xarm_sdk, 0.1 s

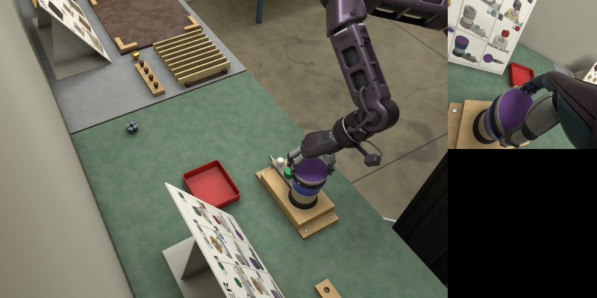R 449 -190 157, 0 0 -100, 82 -58 0, 69, tips 13 -3 105, 20 79 106, 5 80 105, -8 33 51, -17 33 46. Base. Camera 873 152 861, -31 -54 -78, -87 50 0
arm.set_servo_cartesian([448.8, -190.1, 157.5, 179.8, -0.1, 54.6])
arm.set_gripper_position(733)
arm.move_thumb(12.6, -2.9, 104.6)
arm.move_index(20.4, 78.7, 105.5)
arm.move_middle(5.3, 79.7, 105.2)
arm.move_ring(-8.2, 33.5, 50.9)
arm.move_little(-17.3, 32.9, 45.9)
base.move(0.0, 0.0, 0.0)

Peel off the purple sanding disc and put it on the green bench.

arm.set_servo_cartesian([449.1, -190.6, 160.8, 179.8, -0.1, 54.6])
arm.set_gripper_position(575)
arm.move_thumb(14.6, 27.1, 103.6)
arm.move_index(19.1, 63.2, 106.1)
arm.move_middle(5.2, 65.0, 103.4)
arm.move_ring(-8.2, 33.5, 48.9)
arm.move_little(-17.3, 32.9, 43.9)
base.move(0.1, -0.2, 0.0)
